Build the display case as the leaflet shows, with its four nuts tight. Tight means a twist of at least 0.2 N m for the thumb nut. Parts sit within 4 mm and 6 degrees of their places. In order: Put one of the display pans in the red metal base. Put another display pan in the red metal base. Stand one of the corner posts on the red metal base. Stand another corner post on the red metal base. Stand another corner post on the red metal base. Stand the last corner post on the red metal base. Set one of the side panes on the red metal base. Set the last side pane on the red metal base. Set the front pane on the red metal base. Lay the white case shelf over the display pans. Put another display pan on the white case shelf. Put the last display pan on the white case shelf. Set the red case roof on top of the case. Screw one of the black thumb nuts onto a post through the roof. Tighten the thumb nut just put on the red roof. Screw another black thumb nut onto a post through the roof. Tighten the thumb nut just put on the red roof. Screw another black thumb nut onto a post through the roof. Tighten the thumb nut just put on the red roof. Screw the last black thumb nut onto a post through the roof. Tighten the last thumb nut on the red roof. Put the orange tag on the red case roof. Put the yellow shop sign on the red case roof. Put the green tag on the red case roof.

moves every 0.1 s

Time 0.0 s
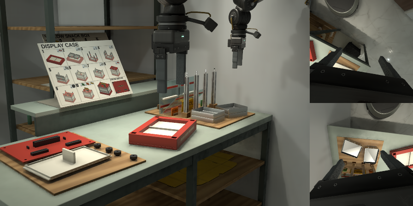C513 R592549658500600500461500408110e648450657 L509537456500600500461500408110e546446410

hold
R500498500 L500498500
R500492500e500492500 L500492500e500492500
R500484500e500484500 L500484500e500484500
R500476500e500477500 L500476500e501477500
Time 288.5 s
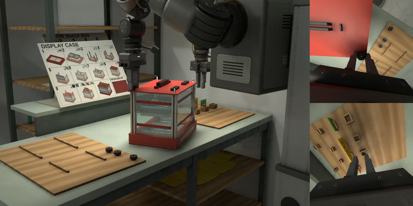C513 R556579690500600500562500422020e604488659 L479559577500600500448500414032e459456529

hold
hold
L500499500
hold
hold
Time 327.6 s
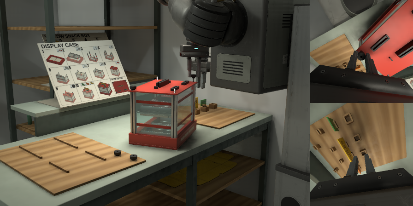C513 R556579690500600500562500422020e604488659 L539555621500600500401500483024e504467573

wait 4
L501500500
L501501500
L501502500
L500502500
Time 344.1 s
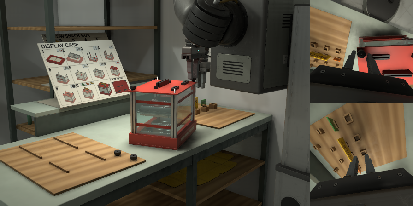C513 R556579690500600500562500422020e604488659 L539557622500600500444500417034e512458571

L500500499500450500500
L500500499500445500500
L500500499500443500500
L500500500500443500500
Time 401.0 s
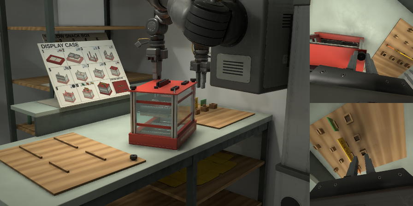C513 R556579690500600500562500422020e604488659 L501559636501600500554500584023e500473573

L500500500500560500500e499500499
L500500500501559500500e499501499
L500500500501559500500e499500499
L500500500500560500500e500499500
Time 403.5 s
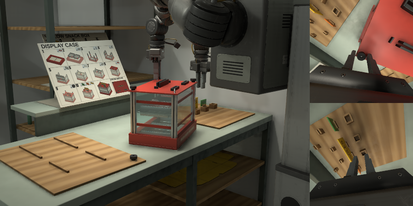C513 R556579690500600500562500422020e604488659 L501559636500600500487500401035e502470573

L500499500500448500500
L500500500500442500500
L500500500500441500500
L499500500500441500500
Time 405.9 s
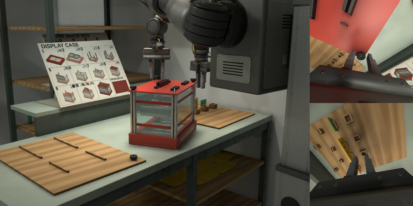C513 R556579690500600500562500422020e604488659 L501559636500600500400500502035e499478574

L500500500500442500500e500501501
L501500500500451500500e500503501
L500500500500464500500
L500501500500480500500
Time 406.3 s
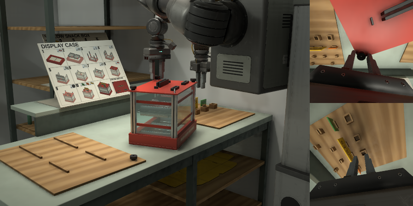C513 R556579690500600500562500422020e604488659 L501559636500600500421500439035e499479575

L500499500
hold
hold
hold
L500500500500500500466
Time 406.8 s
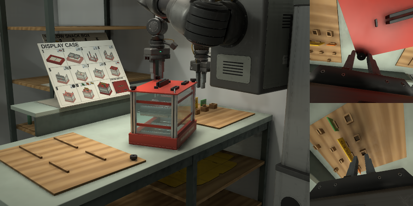C513 R556579690500600500562500422020e604488659 L501559636500600500425500434035e499479575

hold
hold
hold
L500500499500502500500
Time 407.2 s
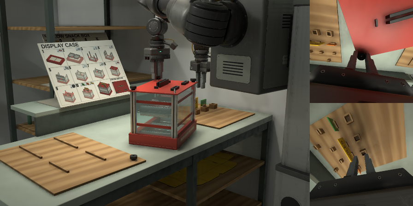C513 R556579690500600500562500422020e604488659 L501559636500600500425500434024e500479575

L500500499500508500500
L500501500500516500500
L500501500500523500500
L500501499500529500500
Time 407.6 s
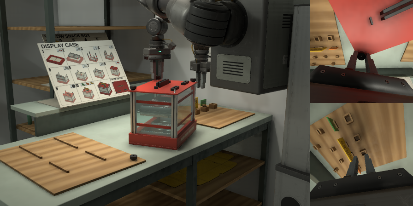C513 R556579690500600500562500422020e604488659 L501559636500600500414500449024e499478574

L500501499500541500500
L500501500500551500500
L500501500500558500500e504486497
L500500499500559500500e504489498
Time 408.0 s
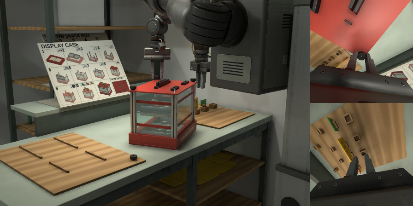C513 R556579690500600500562500422020e604488659 L501559636500600501401500510024e500474574

L499500499500560500500e502494499
L499500500500560500500e500499501
L499500500500559500500e501500501
L500500500500559501500e502500501
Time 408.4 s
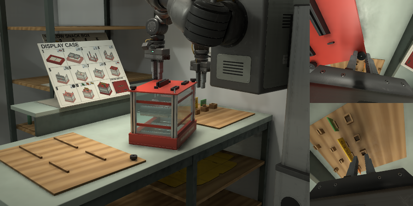C513 R556579690500600500562500422020e604488659 L502559636501600500440500580024e500473573

L500501501500560501500e502501501
L500501501500560500500e501501501
L499501501500559500500e501500500
L499501501500560500500e500500499
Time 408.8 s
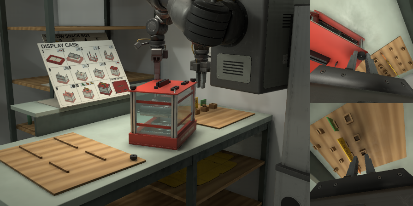C513 R556579690500600500562500422020e604488659 L501559636501600500517500599024e501473573

L499501500500560500500e499500499
L499501500501559500500e498500499
L499500500501560500500e499500500
L499500500500560500500e500499500
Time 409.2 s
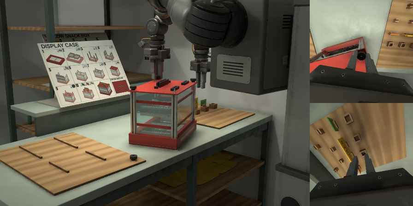C513 R556579690500600500562500422020e604488659 L501559636501600500583500555024e500473573

L499500500500560500500e500499500
L499500501501559500500e499500500
L499500501501560500500e499501500
L499500501500560500500e500500500
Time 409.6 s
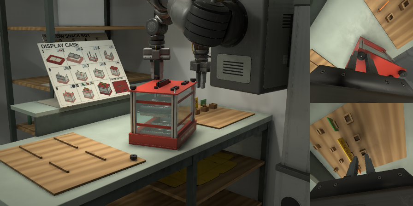C513 R556579690500600500562500422020e604488659 L501559636500600500597500477024e500473573

L499500501500560500500e500500500
L499500501501560500500e499500500
L499499501501560500500e500501499
L499499501500559500500e502498499
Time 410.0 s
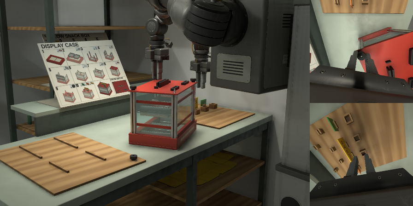C513 R556579690500600500562500422020e604488659 L501559636500600500550500414024e500473573

L499499501500560500500e503492499
L500499501501558500500e504488498
L500499500501548500500e505489498
L500499500500536500515e505492498
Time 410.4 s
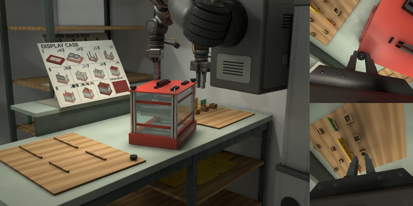C513 R556579690500600500562500422020e604488659 L501559636500600500477500403024e502469573

L500499500500520500510e502495499
hold
L500500500500501500500
hold
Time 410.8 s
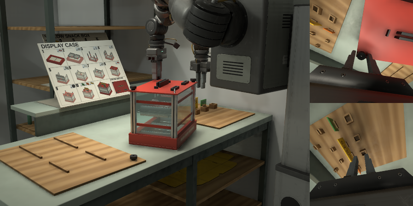C513 R556579690500600500562500422020e604488659 L501559636500600500460500408034e503468572

hold
hold
hold
L501500499500493500500
L501500499500484500500
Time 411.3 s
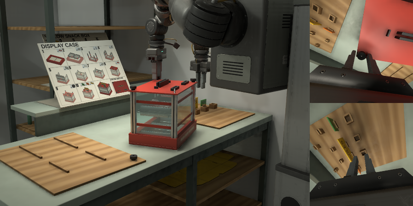C513 R556579690500600500562500422020e604488659 L501559636500600500463500407034e503469573

L500500499500477500500
L500500499500471500500
L500499500500459500500
L501499500500449500500
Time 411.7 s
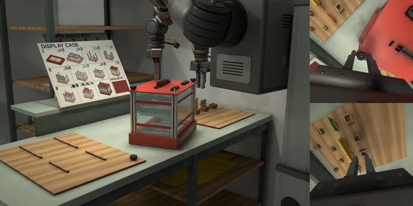C513 R556579690500600500562500422020e604488659 L501559636500600500503500400034e501471573

L501500500500443500500
L500500500500441500500
L499500500500441500500
L500500499500441500500
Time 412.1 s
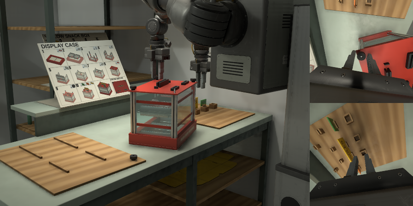C513 R556579690500600500562500422020e604488659 L501559636500600500573500432034e499476574

L500500499500440500500e500506502
L499499500499441500500e502502501
L500499500499441500500e502500501
L500500500500441500500e500500501
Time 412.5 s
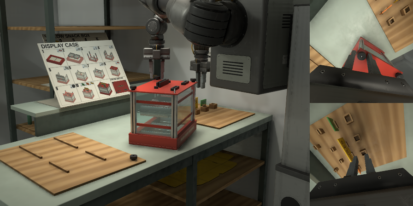C513 R556579690500600500562500422020e604488659 L501559636500600500600500507034e499477574

L500501500500441500500e500500500
L500501500500440500500e500500500
L500500500500440500500e501499500
L500500500500440500500e501500500
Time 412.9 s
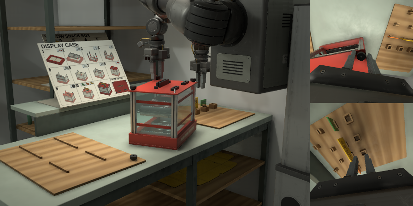C513 R555579690500600500562500422020e604488659 L501559636500600500564500577034e499477574

L500500500500440500500e501500500
L500500500500440500500e500501500
L500500499500440500500e500500500
L500500499500440500500e500501500
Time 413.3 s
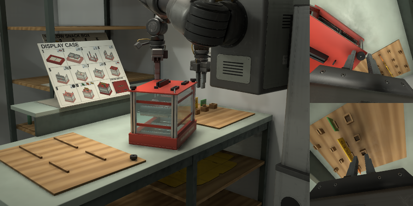C513 R556579690500600500562500422020e604488659 L501559636500600500487500599034e499478574

L500499499500441500500e500500500
L500499500500441500500e500499500
L500500499500440500500e500499500
L501500499500441500500e500500500
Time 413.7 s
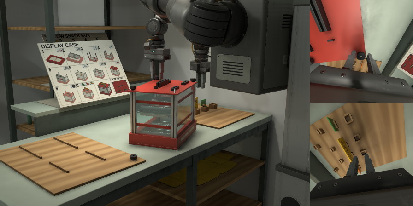C513 R556579690500600500562500422020e604488659 L501559636500600500419500559034e499477574

L501500499500441499500e500500500
L500499500500440499500e500500500
L500500500500440500500e500501501
L501500500500443500500e499502501
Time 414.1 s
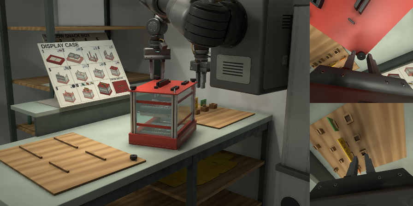C513 R556579690500600500562500422020e604488659 L501559636500600500402500481034e499478574

L500500499500452500500e499502500
L499500499500464500500e499503500
L499500500500479500500
hold
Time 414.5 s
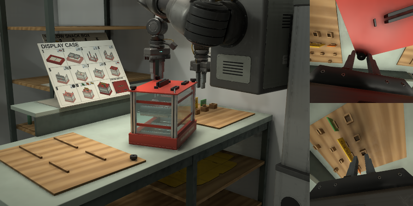C513 R556579690500600500562500422020e604488659 L501559636500600500424500435034e499479574

hold
hold
L500499500500501500466
hold
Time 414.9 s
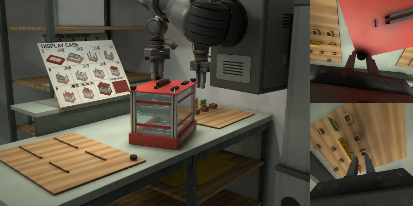C513 R556579690500600500562500422020e604488659 L501559636500600500425500434024e499479575

hold
hold
L500500499500501500500
L500500499500507500500
L501500500500515500500
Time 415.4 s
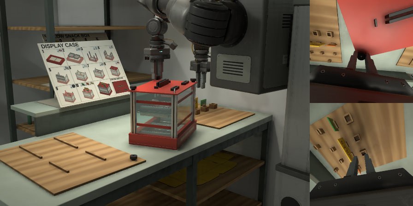C513 R556579690500600500562500422020e604488659 L501559636500600500423500437023e499479574

L500500500500523500500
L500500499500530500500
L500500499500541500500
L500500499500551500500
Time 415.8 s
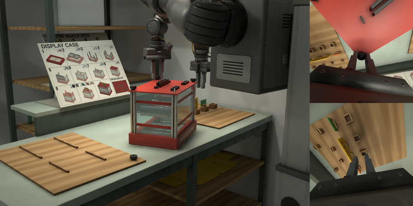C513 R556579690500600500562500422020e604488659 L501559636500600500404500473023e499477574

L500501499500557500500
L500501499500560500500
L500500499500559500500e502494499
L500500500500560500500e501498500
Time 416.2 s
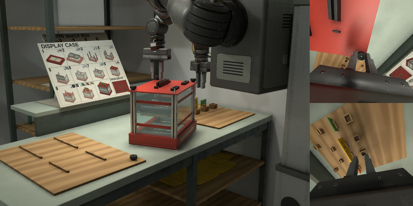C513 R556579690500600500562500422020e604488659 L501559636500600500408500540023e500473573

L500500500500560500500e501501500
L500500500500560500500e501501501
L499500500500560500500e500501500
L499500500500559500500e500499500
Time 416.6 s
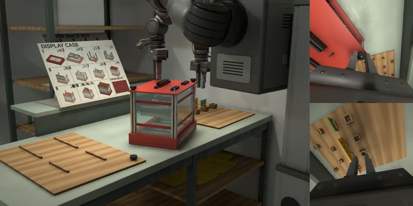C513 R556579690500600500562500422020e604488659 L501559636501600500477500597023e500473573

L499500500500559500500e500500500
L498500500500559501500e500501500
L498500501501559500500e500501500
L498500501500560500500e501500500
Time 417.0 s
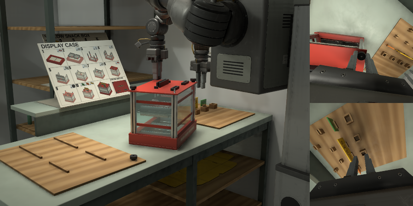C513 R556579690500600500562500422020e604488659 L501559636501600500554500584023e500473573

L499500501500560500500e501499500
L499500501501560500500e500499500
L500500501501560500500e499500500
L500500501501560500500e500500500
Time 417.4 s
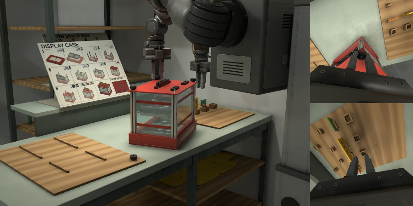C513 R556579690500600500562500422020e604488659 L501559636501600500596500528023e501473573

L500500501501559500500e500499500
L500500501501560500500e500500500
L500500501500560500500e499501500
L499500500500560500500e499501500
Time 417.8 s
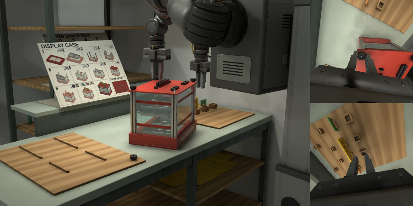C513 R555579690500600500562500422020e604488659 L501559636500600500580500440023e501473573

L500500500500559500500e500499500
L500500500500560500500e500499499
L500500500500560500500e501497499
L500500500500558500500
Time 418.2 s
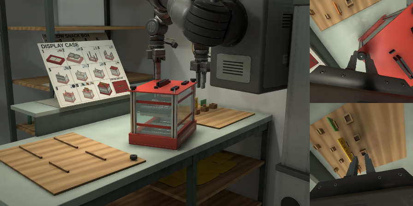C513 R556579690500600500562500422020e604488659 L501559636500600500512500401023e501472573

L500500500500549500500
L500500500500536500515
L500500500500520500511
L500500500500508500500
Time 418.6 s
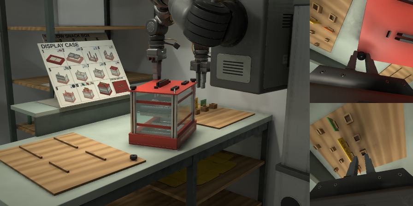C513 R556579690500600500562500422020e604488659 L501559636500600500461500408031e502469573

hold
hold
hold
L500499499500492500500
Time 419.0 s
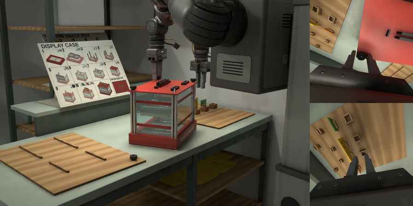C513 R556579690500600500562500422020e604488659 L501559636500600500460500408034e502469573

L500499499500484500500
L500499500500477500500
L500500500500472500500
L501500501500462500500
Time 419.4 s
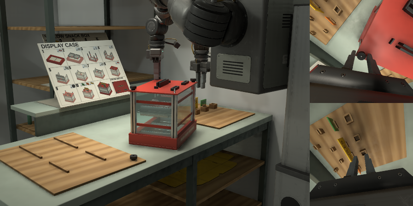C513 R556579690500600500562500422020e604488659 L501559636500600500486500401034e501471573

L500500500500452500500
L500500500500446500500
L499500500500445500500
L499500500500444500500
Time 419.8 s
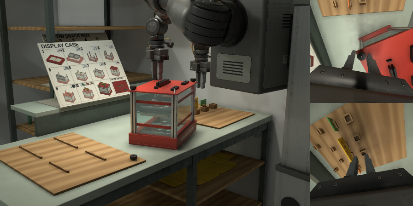C513 R556579690500600500562500422020e604488659 L501559636500600500561500421034e500475574

L499500500500444500500
L500500499500445500500e500504501
L501500499500445500500e501500500
L501499499500445500500e501499500
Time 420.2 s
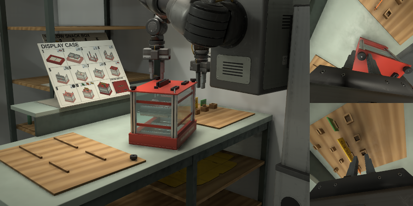C513 R556579690500600500562500422020e604488659 L501559636500600500597500475034e499478574

L501500500500444500500e500500501
L500500500500444500500e500500501
L500500500500444500500e501499500
L500500500500444500500e501501500
